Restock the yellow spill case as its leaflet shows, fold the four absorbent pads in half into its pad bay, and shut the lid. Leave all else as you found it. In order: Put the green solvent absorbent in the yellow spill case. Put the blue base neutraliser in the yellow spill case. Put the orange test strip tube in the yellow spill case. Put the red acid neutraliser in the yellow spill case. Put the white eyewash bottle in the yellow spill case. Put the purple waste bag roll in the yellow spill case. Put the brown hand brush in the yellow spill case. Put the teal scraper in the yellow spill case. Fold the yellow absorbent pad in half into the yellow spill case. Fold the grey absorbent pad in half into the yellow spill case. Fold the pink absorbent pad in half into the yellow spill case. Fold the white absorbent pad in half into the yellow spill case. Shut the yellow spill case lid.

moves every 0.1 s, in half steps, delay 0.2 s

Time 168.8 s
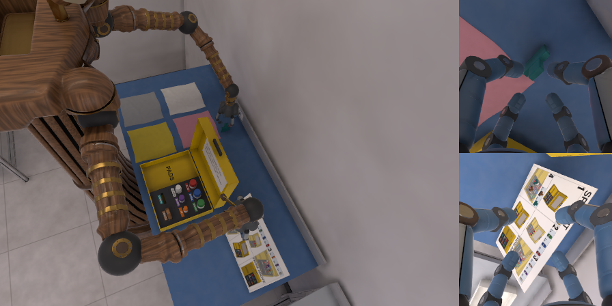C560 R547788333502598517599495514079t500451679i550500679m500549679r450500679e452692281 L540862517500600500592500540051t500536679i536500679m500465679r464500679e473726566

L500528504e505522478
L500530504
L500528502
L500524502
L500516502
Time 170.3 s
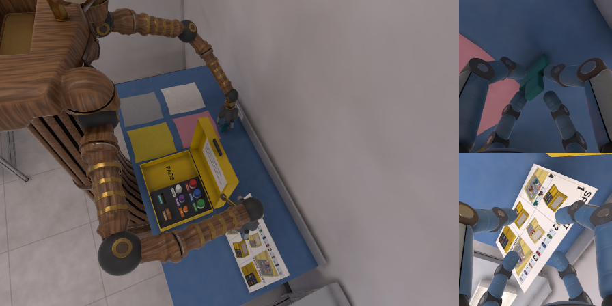C560 R547788333502598517599495514079t500451679i550500679m500549679r450500679e452692281 L541873518500600500592500540039t500529679i531500679m500471679r470500679e473735561

Lt500495500i495500500m500506500r506500500
Lt500495500i495500500m500506499r506500500
Lt500499500i495500500m500501499r506500500
Lt500501500i495500500r506500500
Li495500500m500501499r506500499
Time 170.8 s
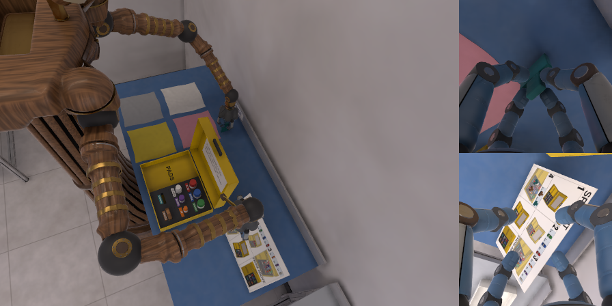C560 R547788333502598517599495514079t500451679i550500679m500549679r450500679e452692281 L541873518500600500592500540027t500523679i525500679m500476680r478500679e473735561

Li495500500r506500499
Li495500500r506500500
Li495500500r505500500
L496494502i494500500r500500499
L496476502i494500499
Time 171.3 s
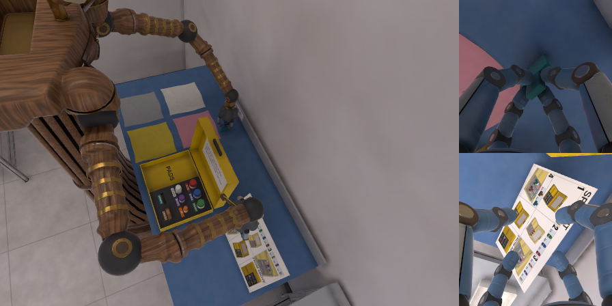C560 R547788333502598517599495514079t500451679i550500679m500549679r450500679e452692281 L541873518500600500592500540029t500524679i518500679m500476680r486500680e473735561

L494454502t500496498i495500497m500506497r506500497e507468516
L482438503500498500500t500491496i489500493m500513494r514500494e503454528
L468430503500494500500t500488494i485499490m500517491r519500490e495450538
L448434508500490500500t500488494i483499490m500518491r520500489e482452549
L429442515500488502500t500487493i482499488m499519489r521500487e474454553
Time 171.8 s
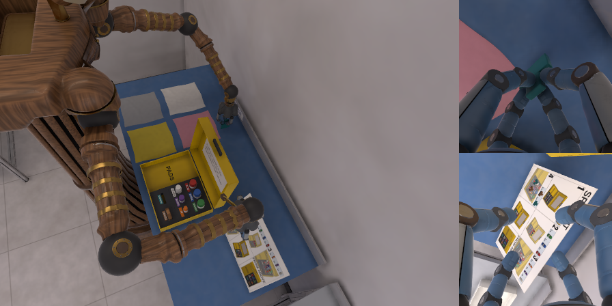C560 R548788333502598517599495514079t500451679i550500679m500549679r450500679e452692281 L538863518501600500591499541025t500523679i514501678m500478679r487500679e473728566

L419448517498486502500t500486493i481500488m499520489r522500487e468456555
L417454515498484502500
L412462509500482502500t500487493
L408472500500478502500
L405482488498476502500e467492531
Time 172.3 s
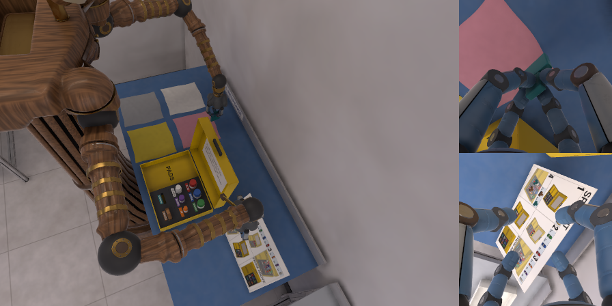C560 R547788333502598517599495514079t500451679i550500679m500549679r450500679e452692281 L519848522501600500585499553024t500522679i513500678m501478678r488500679e465714581

L407488480498476502500e471504523
L407492474500474502500e469516521
L405496472500474502500i482499489r522500486e467526519
L405496474500474502500e465530517
L405496472500474502500e463536515
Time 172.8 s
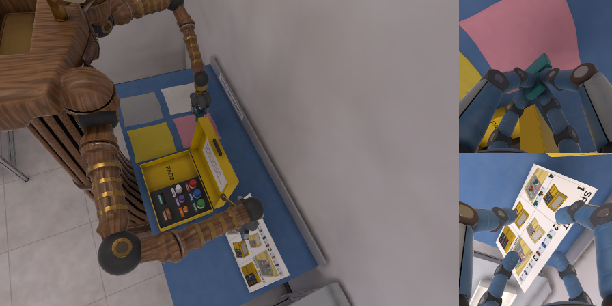C560 R547788333502598518599495514079t500451679i550500679m500549679r450500679e452692281 L494844517501600500570499571024t500522679i513500678m501478678r488500679e454713591

L409496466500474500500e466542509
L414498455500474500500e474548501
L422498443500474502500
L429498433500474502500
L437498428500476500500r523500485
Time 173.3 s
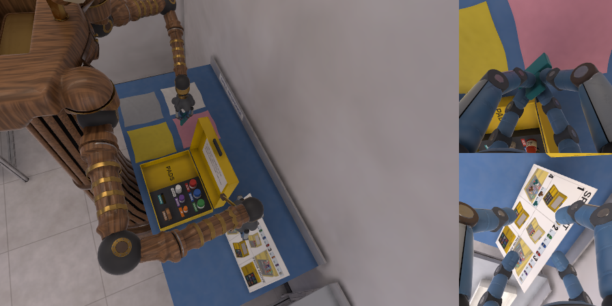C560 R547788333502598517599495514079t500451679i550500679m500549679r450500679e452692281 L470843506501600500550500586024t500522678i513500678m501478678r488500679e444723595

L441496428500476500500
L441498428500476500500
L441500428500476500500
L441500426500476500500
L445498422500476500500
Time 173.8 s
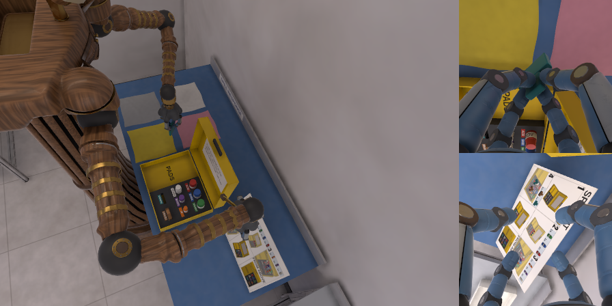C560 R547788333502598517599495514079t500451679i550500679m500549679r450500679e452692281 L454843486500600500528500596024t500522678i514500678m501478678r488500679e442742587

L459500418500476500500
L471502413498476500500
L485506411500478500500e493578416
L496506408500480500500t501487493i483499490r524500485e492576408
L498504408500480500500
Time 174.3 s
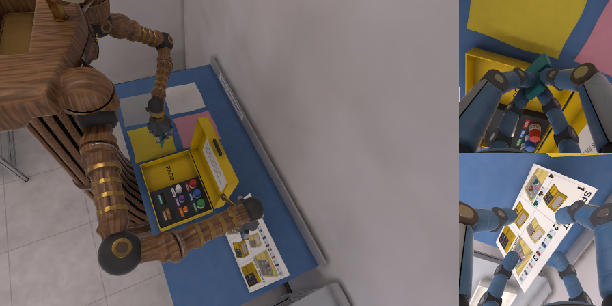C560 R547788333502598517599495514079t500451679i550500679m500549679r450500679e452692281 L443843464500600500505500600024t500522678i514500678m501478678r488500679e440764570

L499504410498480498500
L501504410498480498500
L500504408498480498500
L502502406500480498500
L502502404500480498500
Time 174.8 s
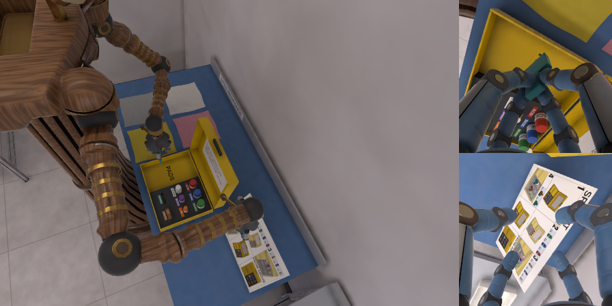C560 R547788333502598517599495514079t500451679i550500679m500549679r450500679e452692281 L444845438499600500486500599024t500522678i514500678m501478678r488500679e438782544

L504504408498482496500t501487493r524501484
L505508416498484496500
L507508426498488496500e463526417
L508510436496492498500e471518429
L508510442496494498500e498502442
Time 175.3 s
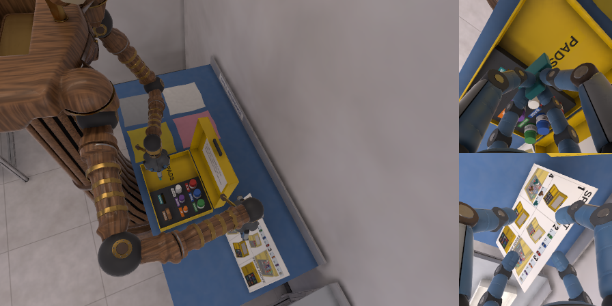C560 R547788333502598517599495514079t500451679i550500679m500549679r450500679e453692281 L445847413499600501469498595024t500522678i514500678m501478678r488500679e431793517

L512512440498494496500t501487493r525500483e540484450
L516516437498494496500t501487493i484499490e572468453
L518520435496494496500t501487493e584458453
L516526437496494498500t501487493e568460453
L512534447t502487493e536474457
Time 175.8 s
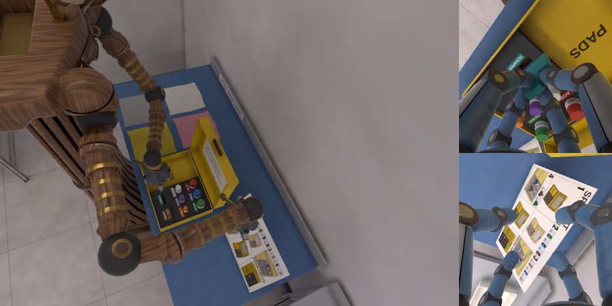C560 R547788333502598517599495514079t500451679i550500679m500549679r450500679e453692281 L448851396499600502463498593024t500522678i514501678m501478678r488500679e435792500

L505538472t502487493e509490476
L502532492t502487493e498500496
L500518500t502487493e498502502
Lt502487493e502500502
L502498502t502487493m498519490
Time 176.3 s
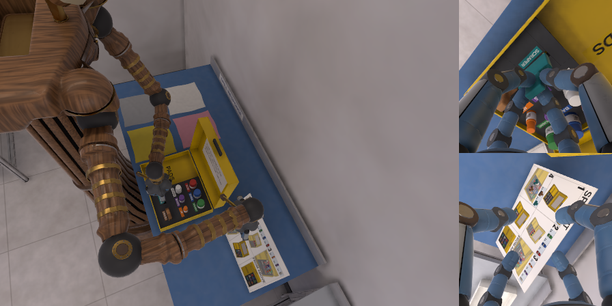C560 R547788333502598517599495514079t500451679i550500679m500549679r450500679e453691281 L449860387500600501461499592024t500522678i514501678m501478678r488500679e443786491

Lt502487493
Lt502487493
Lt502487493
L500500502500498500500t502487493
L504502502502496500500t502487493i484498491
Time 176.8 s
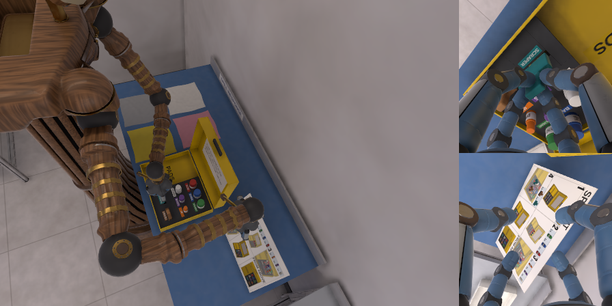C560 R548788333502598517599495514079t500451679i550500679m500549679r450500679e453692281 L450861387500600500461500592024t500522678i514501678m501478678r488500679e443787491

L504504502504496500500t502487493m497519490
L504506502504498498500t502487493
L502508502t502487493
L500510502t502487493
L498510502t502487493r526501482
